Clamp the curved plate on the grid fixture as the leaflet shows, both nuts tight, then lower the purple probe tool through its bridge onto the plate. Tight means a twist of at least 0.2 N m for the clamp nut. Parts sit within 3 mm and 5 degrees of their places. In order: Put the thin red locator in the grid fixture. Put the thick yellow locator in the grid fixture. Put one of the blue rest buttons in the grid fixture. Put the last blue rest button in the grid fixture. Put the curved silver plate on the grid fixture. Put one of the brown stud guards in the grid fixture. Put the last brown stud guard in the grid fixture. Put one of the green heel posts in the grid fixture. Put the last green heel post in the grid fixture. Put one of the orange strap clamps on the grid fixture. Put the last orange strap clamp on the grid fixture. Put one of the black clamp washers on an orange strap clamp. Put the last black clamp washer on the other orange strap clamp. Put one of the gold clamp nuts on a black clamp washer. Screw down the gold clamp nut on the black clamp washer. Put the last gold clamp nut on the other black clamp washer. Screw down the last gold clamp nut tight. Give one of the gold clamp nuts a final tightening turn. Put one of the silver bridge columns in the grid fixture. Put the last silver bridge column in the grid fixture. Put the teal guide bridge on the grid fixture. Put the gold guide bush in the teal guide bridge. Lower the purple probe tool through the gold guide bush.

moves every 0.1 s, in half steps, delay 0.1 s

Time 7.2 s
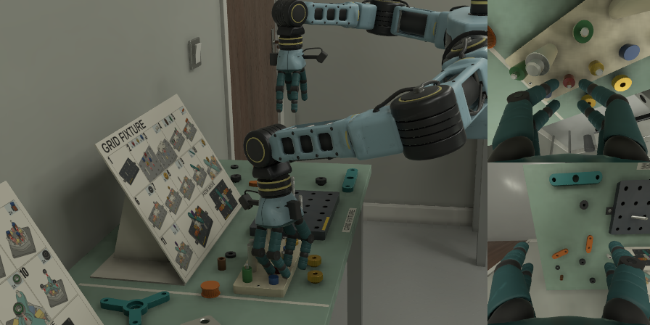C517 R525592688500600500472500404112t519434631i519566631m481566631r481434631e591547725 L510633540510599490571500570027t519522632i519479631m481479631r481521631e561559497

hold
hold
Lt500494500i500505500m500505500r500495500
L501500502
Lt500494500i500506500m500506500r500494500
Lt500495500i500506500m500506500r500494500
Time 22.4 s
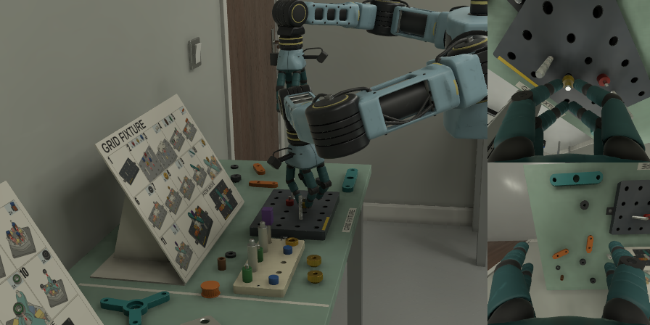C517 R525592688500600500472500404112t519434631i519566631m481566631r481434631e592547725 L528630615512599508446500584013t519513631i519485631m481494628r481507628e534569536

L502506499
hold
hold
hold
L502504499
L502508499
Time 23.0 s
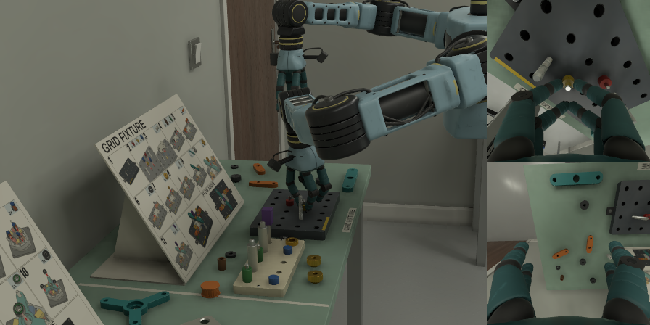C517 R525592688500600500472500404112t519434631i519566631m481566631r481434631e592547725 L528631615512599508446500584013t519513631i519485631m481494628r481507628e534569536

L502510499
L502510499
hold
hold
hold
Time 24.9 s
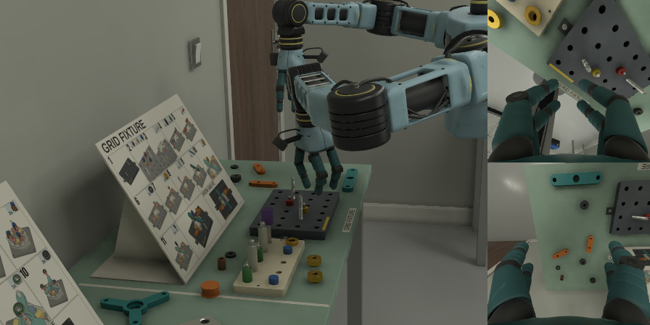C517 R525592688500600500472500404112t519434631i519566631m481566631r481434631e592546725 L532615595512599507459499591028t519522631i519478631m481479631r481521631e542561516

L436530358497536499500
L426542378497530499500
L435548411497522499500
L452548443498514501500
L474540470498508501500
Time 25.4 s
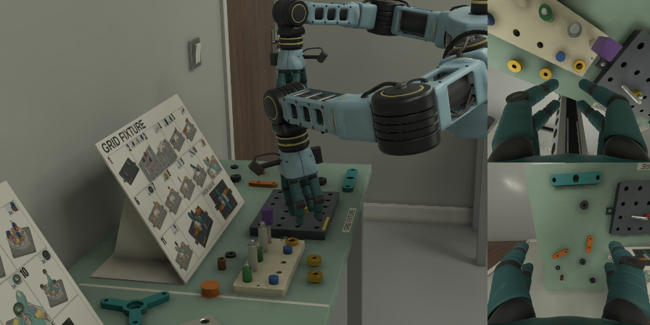C517 R525592688500600500472500404112t519434631i519566631m481566631r481434631e592546725 L520621568514599503481499598028t519522631i519478631m481479631r481521631e555559502

L489530487
L498520496
L502512499
hold
hold
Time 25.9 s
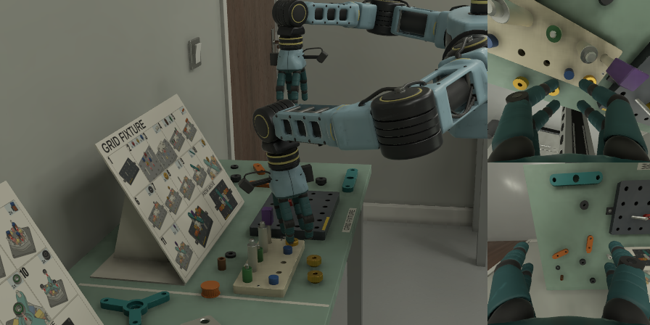C517 R525592688500600500472500404112t519434631i519566631m481566631r481434631e592546725 L517627564514599502485500599028t519522631i519478631m481479631r481521631e555560502

L503500501
L503500501
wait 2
L503502501
L503506501
L503518501
L503530501500502500500
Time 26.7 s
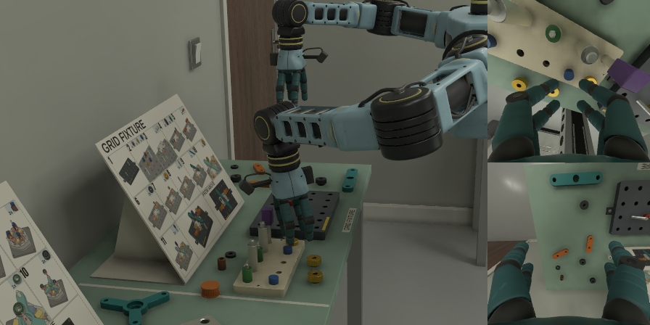C517 R525592688500600500472500404112t519434631i519566631m481566631r481434631e592546725 L517628564514599502485500599028t519522631i519478631m481479631r481521631e555560502

L503532501
L503528501
L502516499
hold
hold
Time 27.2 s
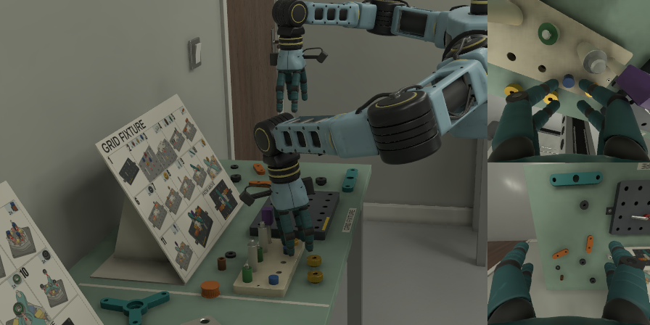C517 R525592688500600500472500404112t519434631i519566631m481566631r481434631e592546725 L517634564514599502486500599028t519522631i519478631m481479631r481521631e554562503

hold
hold
L503500501t500495500i500509500m500505500r500495500
hold
Lt500495500i500504500m500505500r500495500
L503500501t500495500i500504500m500505500r500495500
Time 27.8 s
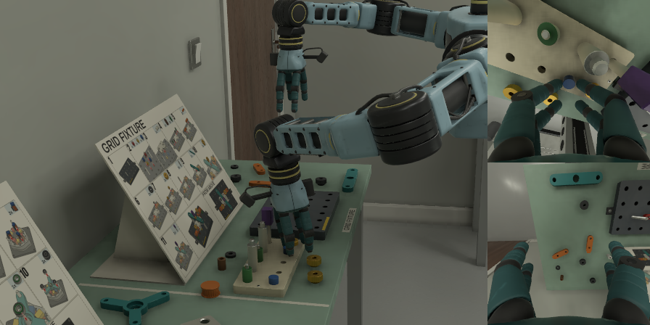C517 R525592688500600500472500404112t519434631i519566631m481566631r481434631e592546725 L517634564514599502485500599017t519518631i519484631m481482631r481517631e554562503

Lt500499499i500502499m500502499r500498499
Lt500496498i500508497m500506497r500494497
Lt500495498i500510496m500507497r500493497
L502498499t500494498m500507497r500493497
L503486501i500510497
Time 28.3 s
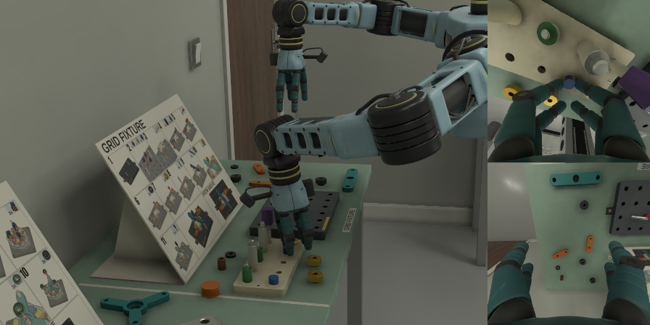C517 R525592688500600500472500404112t519434631i519566631m481566631r481434631e592546725 L517634564514599502485500599014t519515630i519486630m481490629r481510629e554562503

L504474503m500503499
L511460510500496500500t500494498r500498500
L522454523500492500500i500510496m500502500
L544454550500484500500t500493498i500511496r500498500
L562458579500476500500i500512496m500503499r500497499e477496518
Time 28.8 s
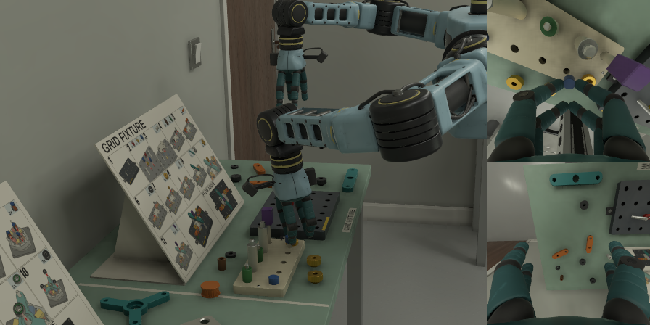C517 R525592688500600500472500404112t519434631i519566631m481566631r481434631e592546725 L519628566514599502483500598013t519515630i519486631m481493628r481507628e555561503

L575464608500468500500i500513495m500504498r500496498e458502538
L573470629500464500500t500492497e440508560
L563478645500460500500
L547484653502458499500
L526490659502456499500
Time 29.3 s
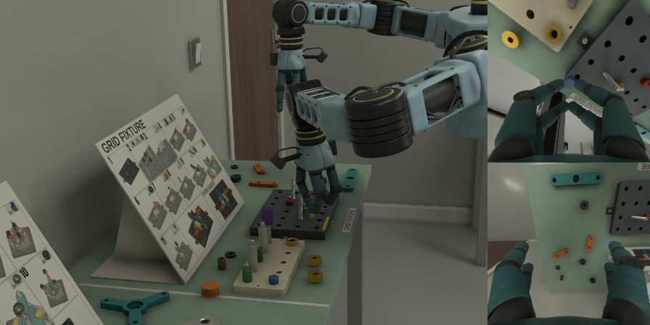C517 R525592688500600500472500404112t519434631i519566631m481566631r481434631e592546725 L532622590512599505460500592013t519515630i519486631m481493628r481506628e546562511

L508498658502458499500
L492508648502462499500
L484516628502468499500
L483524593503476501500
L486530558
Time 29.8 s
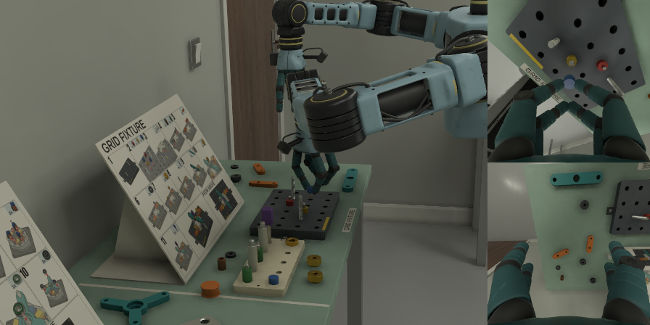C517 R525592689500600500472500404112t519434631i519566631m481566631r481434631e592546725 L532623620512599508437501578013t519515630i519486631m481493628r481506628e533567537

L492528529504492503500
L496524511
L498516501
L501512497
hold
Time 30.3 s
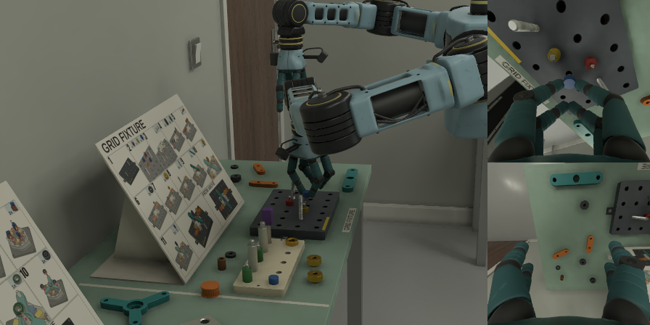C517 R525592688500600500472500404112t519434631i519566631m481566631r481434631e592546725 L531628625511599509433500575013t519515630i519486631m481493628r481506628e532569544

hold
hold
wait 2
L502502499
L504506500
L504510500
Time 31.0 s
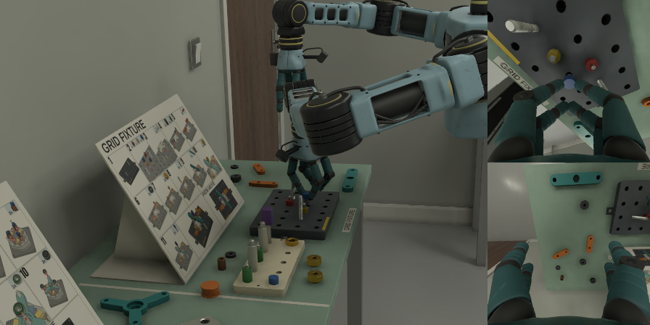C517 R525592688500600500472500404112t519434631i519566631m481566631r481434631e592546725 L531629625510599510433500575013t519515630i519486631m481493628r481506628e532570544

L504512498
L502512499
L502510499
L502506499
hold
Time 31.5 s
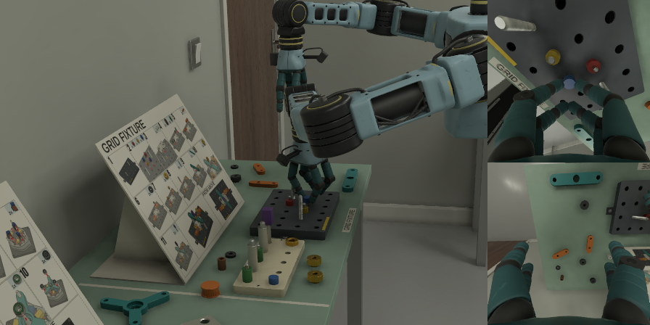C517 R525592688500600500472500404112t519434631i519566631m481566631r481434631e592546725 L531631625510599510433500575013t519515630i519486631m481493628r481506628e532571544

hold
hold
L502504499
L502508499
L502510499
L502508499
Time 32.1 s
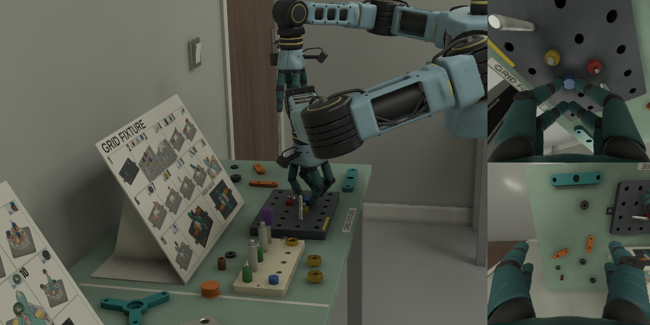C517 R525592688500600500472500404112t519434631i519566631m481566631r481434631e592546725 L531632625510599510433500575013t519515630i519486631m481493628r481506628e533571544

hold
hold
hold
Lt500495498i500510496m500503499r500498499
L501498497t500498500i500503499m500501500r500499500
L501496497t500501500i500499500m500499500r500501500
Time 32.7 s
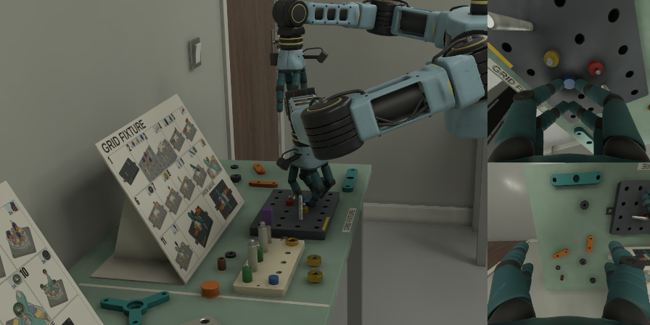C517 R525592688500600500472500404112t519434631i519566631m481566631r481434631e592546725 L531633625510599510433500575013t519516630i519486631m481493628r481506628e533572544

L501494497t500503500i500497500m500497500r500503500
L502480499t500505500i500495500m500495500r500505500
L504464494500502500500t500506500i500494500m500491502r500510502
L505444473500510500500t500503500m500490502r500510502
L509432445500522500500m500491502r500509502
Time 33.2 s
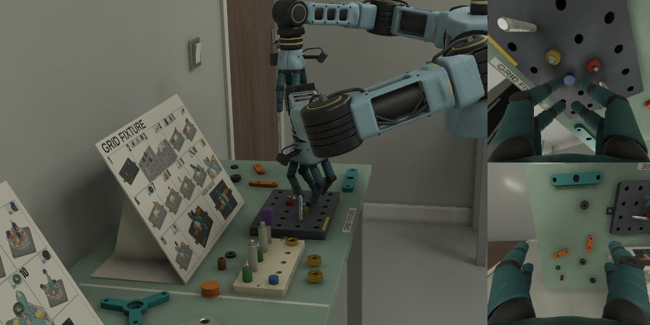C517 R525592689500600500472500404112t519434631i519566631m481566631r481434631e592546725 L531630625510599510434499575025t519522631i519480631m481486629r481514629e532571544

L509434404500538500500
L509446371499550498500
L507462348497560499500m500498501r500502501
L500476338497564499500
L492486335497568499500
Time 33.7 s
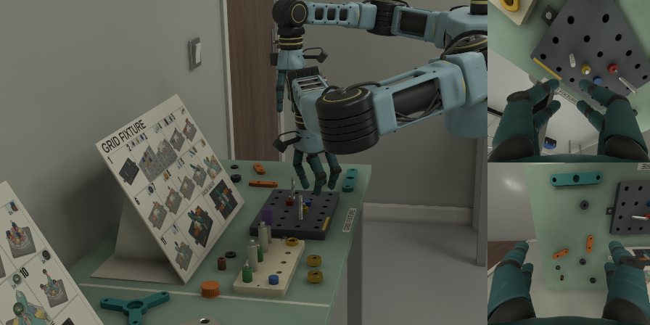C517 R525592688500600500472500404112t519434631i519566631m481566631r481434631e592547725 L532618603512599507459499591027t519522631i519478631m481479631r481521631e536564526

L484494334497570499500
L475500337497570499500
L466506339497570499500
L457510341497570499500
L448514343497568499500
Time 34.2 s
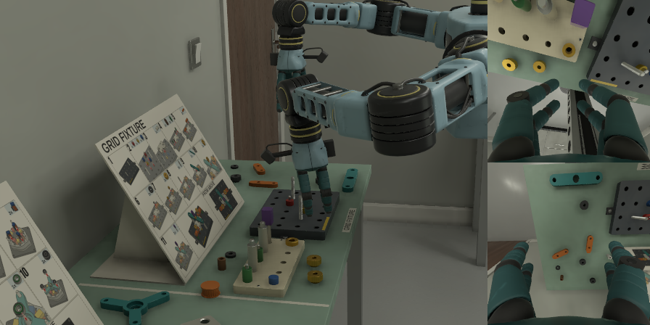C517 R525592688500600500472500404112t519434631i519566631m481566631r481434631e592547725 L527618570513599500506499600027t519522631i519478631m481479631r481521631e553559503

L440516344497568499500
L434520350498566501500
L432522364498562501500
L436524382498554501500
L448524412496542502500
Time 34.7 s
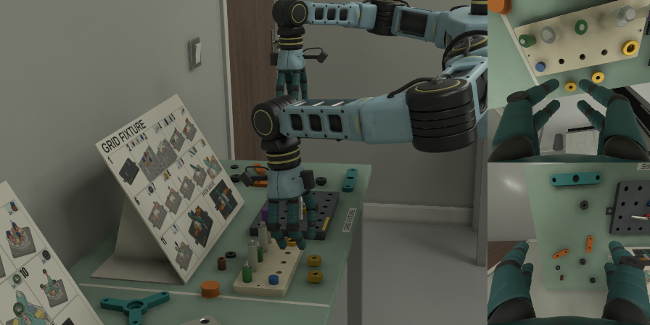C517 R525592688500600500472500404112t519434631i519566631m481566631r481434631e592547725 L514622540513599494550499587027t519522631i519478631m481479631r481521631e565556495

L464526440496528502500
L482524467
L493520486498508501500
L500514496
L503510501
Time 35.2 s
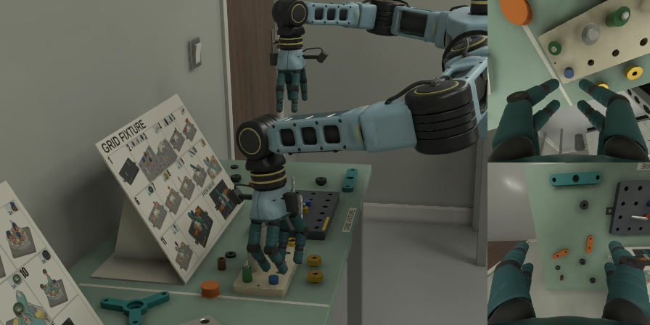C517 R525592688500600500472500404112t519434631i519566631m481566631r481434631e592547725 L508627530511599491563500578027t519522631i519478631m481479631r481521631e565556495

L503506501
hold
hold
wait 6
L504514503
L504530503
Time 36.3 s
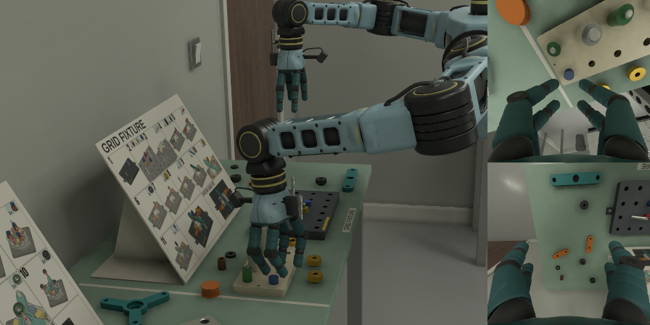C517 R525592688500600500472500404112t519434631i519566631m481566631r481434631e592547725 L508628530511599491563500577027t519522631i519478631m481479631r481521631e565557495

L504536503501498502500
L501530502
hold
hold
hold
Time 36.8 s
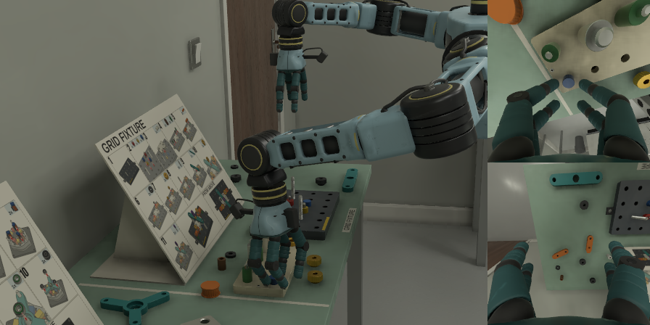C517 R525592688500600500472500404112t519434631i519566631m481566631r481434631e592547725 L508634530511599492563500578027t519522631i519478631m481479631r481521631e564558496

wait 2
L503502501t500496500i500505500m500505500r500495500
hold
L504502498t500496500i500505500m500505500r500495500
Lt500496500i500505500m500505500r500495500
Lt500496500i500505500m500505500r500496500
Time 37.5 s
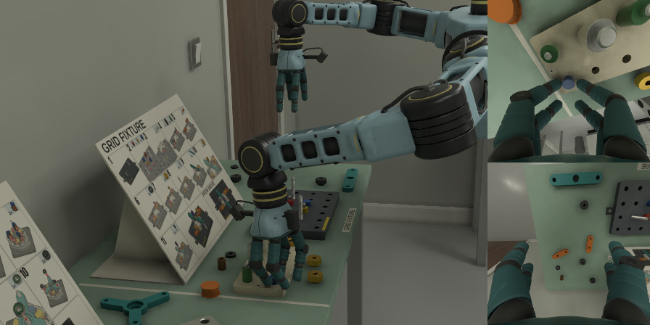C517 R525592688500600500472500404112t519434631i519566631m481566631r481434631e592547725 L508634530511599492563500578019t519518631i519483631m481483631r481517631e564558496

L503500501t500496500m500503500r500497500
Lt500498499i500505498m500504498r500496498
L503498501t500495498i500510496m500507497r500492497
L503488501t500493497i500514494m500511495r500489495
L502470504500502500500i500512495m500508496
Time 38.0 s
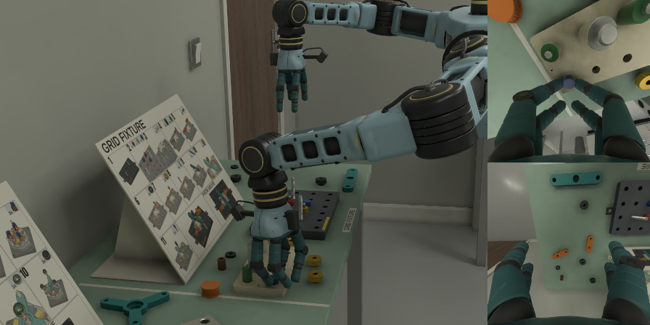C517 R525592688500600500472500404112t519434631i519566631m481566631r481434631e592547725 L508634530510599492563500578014t519516631i519485631m481489630r481511630e565558495

L503448510500506500500t500491497i500513495m500507497r500494497
L503430525500514500500r500495498
L505418562500536500500e478490510
L506414599498560501500t500492497m500505498e458492523
L508422636497580499500
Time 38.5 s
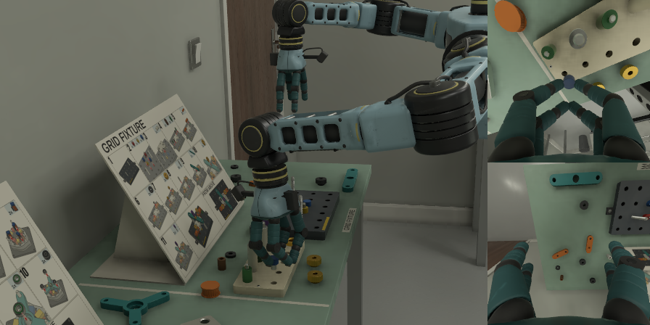C517 R525592688500600500472500404112t519434631i519566631m481566631r481434631e592546725 L508624534510599491569500573013t519515631i519486631m481494628r481506628e565556495

L510436655497594499500
L512454667499600498500
L512468672500604500500
L513484674502606499500
L512496676502606499500e412508616
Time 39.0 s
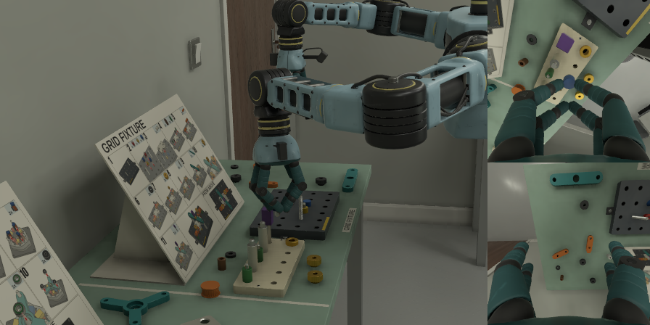C517 R525592688500600500472500404112t519434631i519566631m481566631r481434631e591547725 L509612564502599486599500517013t519515631i519486631m481494628r481506628e549557507

L512510676502606499500
L512524672500604500500
L511544657502596499500
L510560635503582501500
L509568596503558501500
